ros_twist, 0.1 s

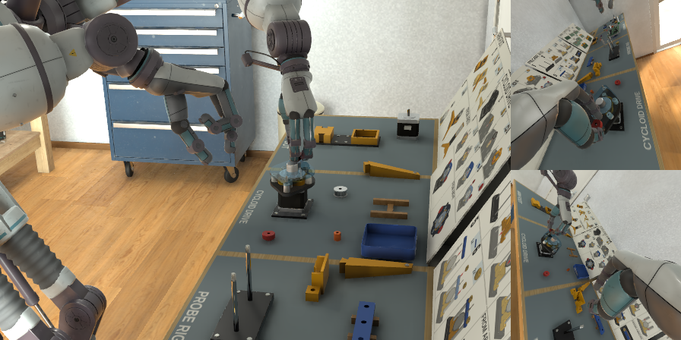R 616 -332 259, 32 -7 -95, 73 65 20, 11, tips 22 36 153, 23 81 155, 9 54 92. L 682 59 111, 0 0 -100, -45 89 0, 16, tips 22 -39 153, 34 -76 154, 9 -76 154. Base. Camera 950 -1467 691, -21 90 -37, 98 22 -4

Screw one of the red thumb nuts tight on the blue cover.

right_twist: {linear: {x: 0.000, y: 0.000, z: 0.000}, angular: {x: 0.00, y: 0.00, z: 0.00}}
right_gripper: {position: 0.012}
right_thumb: {thumb_x: 0.000, thumb_y: 0.000, thumb_z: 0.000}
right_index: {index_x: 0.000, index_y: 0.000, index_z: 0.000}
right_middle: {middle_x: 0.000, middle_y: 0.000, middle_z: 0.000}
left_twist: {linear: {x: -0.005, y: 0.003, z: 0.000}, angular: {x: 0.02, y: -0.01, z: -1.06}}
left_gripper: {position: 0.002}
left_thumb: {thumb_x: 0.001, thumb_y: -0.017, thumb_z: -0.004}
left_index: {index_x: 0.000, index_y: 0.000, index_z: 0.000}
left_middle: {middle_x: 0.000, middle_y: 0.000, middle_z: 0.000}
cmd_vel: {linear: {x: 0.000, y: 0.000}, angular: {z: 0.00}}
